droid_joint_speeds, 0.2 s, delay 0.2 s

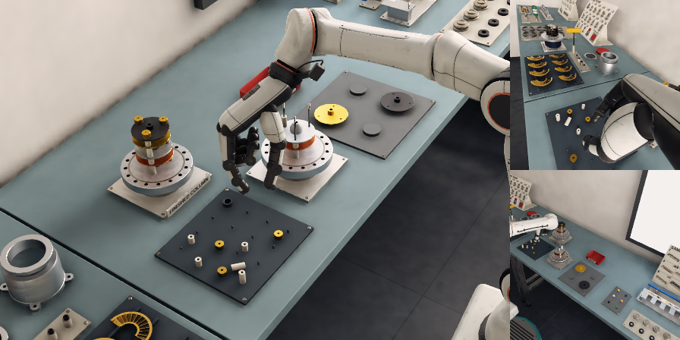R joints 11 11 90 17 91 -80, 582 81 132, -28 32 -91, 76 65 -1, 12, tips 21 43 176, 22 90 178, 9 62 105, -14 57 94, -30 55 84. Torso joints 335. Base. Camera 3 968 1079, 41 -63 -66, -86 -51 -5

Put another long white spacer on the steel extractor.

[-0.37, -0.19, 0.45, 0.28, -0.55, 0.26, 0.91, 0.000, 0.000, 0.000, 0.000, 0.000, 0.000, 0.000, 0.000, 0.000, 0.000, 0.000, 0.000, 0.000, 0.000, 0.000, 0.000, 0.000, 0.000, 0.00]
